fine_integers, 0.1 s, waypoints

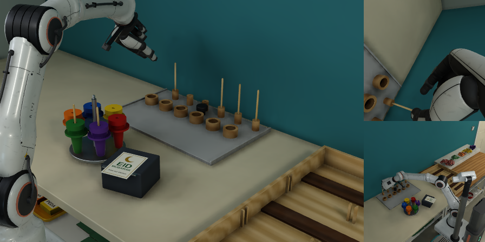R 784 324 208, 67 -21 -71, 18 98 -12, 20, tips 21 36 177, 22 91 178, 9 62 106, -14 57 94, -30 56 84. Base. Camera -350 -895 779, 66 61 -44, 68 -73 0
78364,32437,20801,1590,23688,-2316,1968,2140,3568,17658,2170,9138,17819,930,6194,10555,-1362,5689,9355,-3025,5556,8443,0,0,0

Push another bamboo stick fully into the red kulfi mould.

86058,31945,19277,1491,23070,-471,1297,2143,4167,17657,2223,8535,17768,927,6196,10462,-1364,5689,9355,-2959,5567,8370,97,14,0
